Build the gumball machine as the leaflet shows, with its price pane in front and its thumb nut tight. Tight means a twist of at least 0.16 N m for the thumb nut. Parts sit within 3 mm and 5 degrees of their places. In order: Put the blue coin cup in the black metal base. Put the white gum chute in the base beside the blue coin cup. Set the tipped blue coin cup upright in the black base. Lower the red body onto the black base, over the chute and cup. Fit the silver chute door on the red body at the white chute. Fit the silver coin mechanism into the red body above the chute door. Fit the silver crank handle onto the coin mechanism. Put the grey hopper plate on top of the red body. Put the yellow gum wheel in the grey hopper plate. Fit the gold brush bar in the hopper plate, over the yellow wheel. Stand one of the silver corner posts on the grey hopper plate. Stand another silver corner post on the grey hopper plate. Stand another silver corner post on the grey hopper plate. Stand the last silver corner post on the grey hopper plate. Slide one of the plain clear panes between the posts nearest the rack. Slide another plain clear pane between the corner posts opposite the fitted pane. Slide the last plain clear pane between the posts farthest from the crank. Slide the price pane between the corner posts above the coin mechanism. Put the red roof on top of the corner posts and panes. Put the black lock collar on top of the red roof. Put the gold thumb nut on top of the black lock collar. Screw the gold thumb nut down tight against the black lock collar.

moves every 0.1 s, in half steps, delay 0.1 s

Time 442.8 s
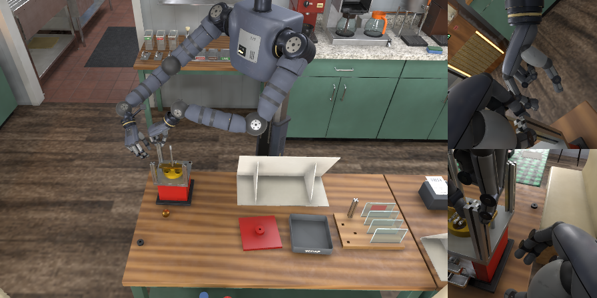C541 R411763551552585494492497400041t515519624i524575625m506575625r490540566l479539560e435696633 L428745544497600495600503494005t515468624i516441626m507455562r490457556l479458551e531706531

Lt500504500i500497500
Lt500504500i499496500
Lt500512500i499486500m500501505r500502504l500500503
Lt500510500i499486500m500501504l500501503
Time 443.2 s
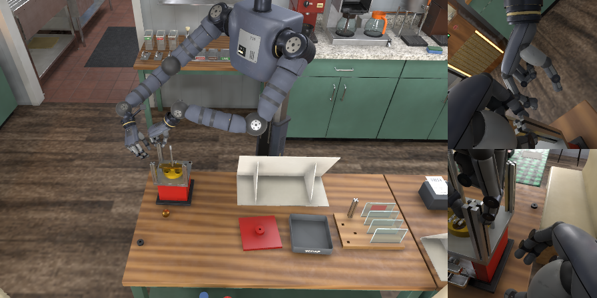C541 R411763551552585494492498400041t515519624i524575625m506575625r490540566l479539560e435696633 L428746544497600495600503494012t515473624i516438626m507455562r490457556l479458551e532706531

Lm500501508r500502507l501502506
Lm499500506l500502504
Lm499500506r500500504l500500503
Lm500500504r500500502l500500502
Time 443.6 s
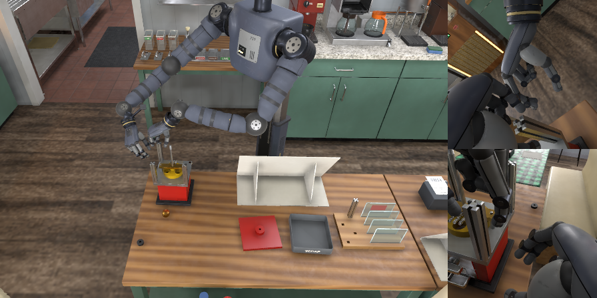C541 R411763551552585494492497400041t515519624i524575625m506575625r490540566l479539560e435696633 L428746544497600495600503494027t515482624i515425626m506456571r490460563l479461557e532706531

Lm500500502r500500502
Lm500500502r500500502l500501502
Lm500500501
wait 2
L500492500
L501482502
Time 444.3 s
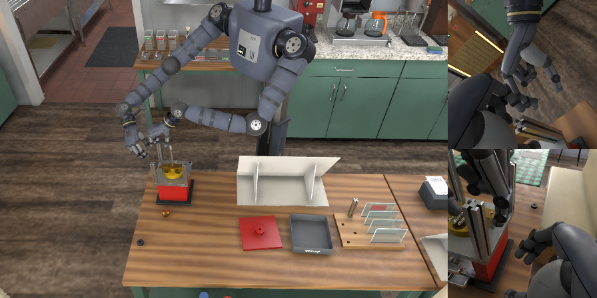C541 R411763551552585494492498400041t515519624i524575625m506575625r490540566l479539560e435696633 L428745544497600495600503494027t515482624i515424626m506456574r490459566l478461559e532706531

L505470503
L515462506
L546462507
L579470506
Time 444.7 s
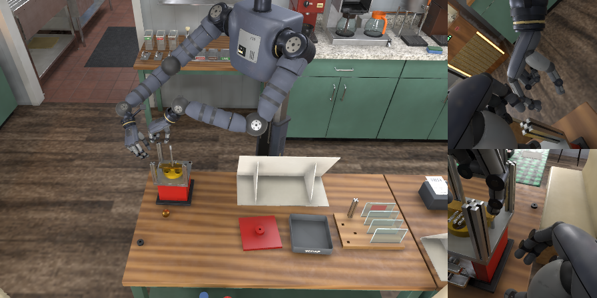C541 R411763551552585494492498400041t515519624i524575625m506575625r490540566l479539560e435696633 L431738545497600495600503494027t515482624i515424626m506456574r490459566l478461559e535707529

L596484505e574518471
L599492502
L598498498500498497500
L593498492500494497500
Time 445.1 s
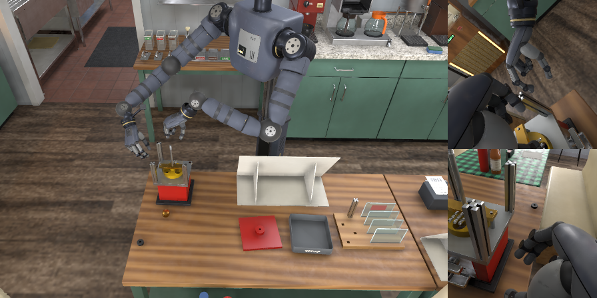C541 R411763551552585494492498400041t515519624i524575625m506575625r490540566l479539560e435696633 L451735546496600495600503495027t515482624i515424626m506456574r490459566l478461559e552711524

L587500471499492498500
L582500449500490500500
L576500434502490499500
L569500427502490499500
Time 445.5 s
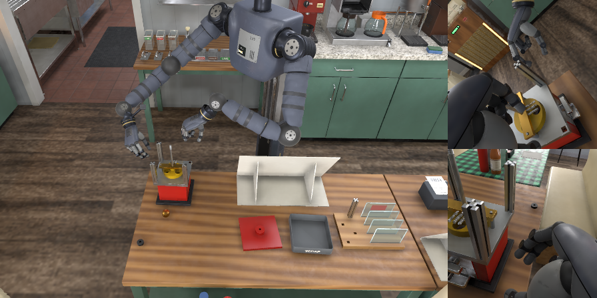C541 R411763551552585494492497400041t515519624i524575625m506575625r490540566l479539560e435696633 L470734538497600494600503501027t515482624i515424626m506456574r490459566l478461559e572710518

L562502424502490499500
L558504425499490498500
L561504428500490500500
L566502432501488502500
